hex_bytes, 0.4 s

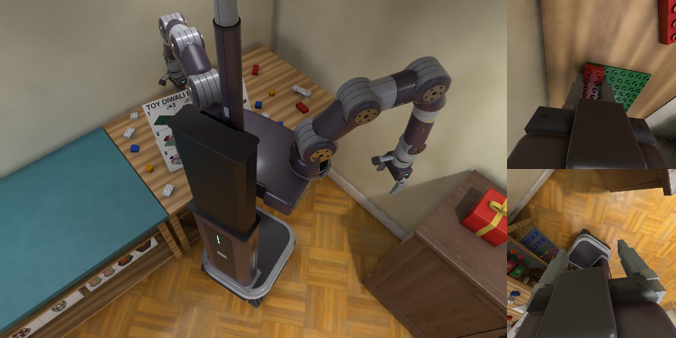R 498 1014 624, 0 100 0, 26 0 -97, 94. L -351 1119 1181, 0 100 0, 67 0 -74, 31. Base. Camera 1148, 0 83 55, 100 0 0

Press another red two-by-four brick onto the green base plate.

8038098038008008000007FE801869800800800FFF800800800
